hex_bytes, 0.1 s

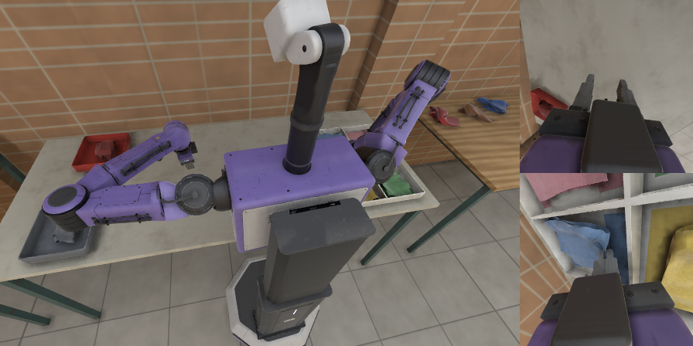R 436 836 845, -12 82 56, 15 57 -81, 3. L -265 709 663, -6 94 34, 35 34 -87, 44. Base. Camera 1667, 2 76 65, 100 -3 0

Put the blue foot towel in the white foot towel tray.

8048157F5800800800F0B80080080080080080087D800800800
